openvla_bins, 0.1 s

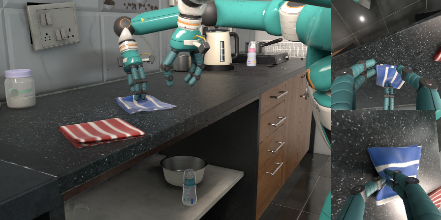R -86 -46 1154, 21 97 -13, 44 -21 -87, 0, tips 0 -7 146, 12 6 147, -12 4 147. L 40 -82 978, -13 87 47, -85 15 -51, 46, tips 0 32 146, 12 -31 146, -12 -31 147. Camera 1078, -1 -97 -22

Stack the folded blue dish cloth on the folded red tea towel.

128 128 128 128 128 128 0 128 128 128 128 128 128 128 128 128 124 132 140 130 114 124 93 128 128 128 128 128 128 128 128 128
